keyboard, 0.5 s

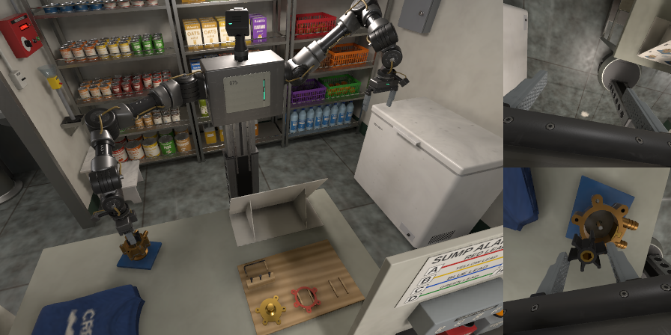R -502 850 645, 0 100 0, -44 0 90, 55. L 530 541 1071, 0 100 0, -96 0 -30, 110. Base. Camera 1023, -2 63 78, 100 4 0

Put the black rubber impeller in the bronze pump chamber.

R> d2 s2 x10 L> w2 B -1 0 -2.1
